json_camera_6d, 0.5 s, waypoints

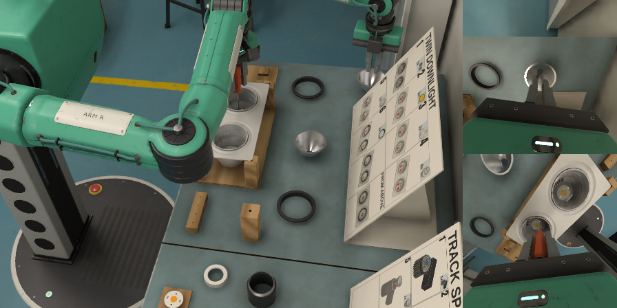R 13 -168 1388, 7 67 73, -79 49 -37, 25. L 362 -223 1503, 6 67 74, 93 23 -28, 9. Base. Camera 1868, -6 -67 -74
{"right": {"position": [0.013, -0.168, 1.388], "rotation": [0.610, 0.553, -0.567, -0.789, 0.489, -0.372], "gripper": 0.025}, "left": {"position": [0.362, -0.223, 1.503], "rotation": [0.359, -0.706, 0.610, 0.931, 0.230, -0.282], "gripper": 0.009}, "base": [0.000, 0.000, 0.000]}

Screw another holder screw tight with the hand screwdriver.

{"right": {"position": [0.014, -0.165, 1.391], "rotation": [0.609, 0.554, -0.568, -0.790, 0.488, -0.372], "gripper": 0.000}, "left": {"position": [0.362, -0.223, 1.503], "rotation": [0.359, -0.706, 0.610, 0.931, 0.231, -0.282], "gripper": 0.010}, "base": [0.000, 0.000, 0.000]}
